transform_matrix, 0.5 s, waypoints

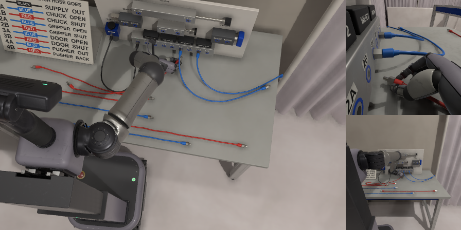R 537 -357 796, 58 -46 -67, -59 -81 5, 3, tips 14 26 104, 14 48 105, 6 37 54, -9 35 49. Base. Camera -178 -425 2281, 30 4 -95, 9 -100 -2
matrix: 0.567 -0.586 0.579 0.537 -0.364 -0.808 -0.463 -0.357 0.739 0.052 -0.672 0.796; gripper: 0.003; thumb: 0.014 0.026 0.104; index: 0.014 0.048 0.105; middle: 0.006 0.037 0.054; ring: -0.009 0.035 0.049
base: 0.000 0.000 0.000

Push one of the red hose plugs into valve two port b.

matrix: 0.647 -0.305 0.698 0.525 -0.184 -0.952 -0.245 -0.334 0.740 0.030 -0.672 0.823; gripper: 0.000; thumb: 0.014 0.032 0.103; index: 0.014 0.042 0.104; middle: 0.006 0.037 0.056
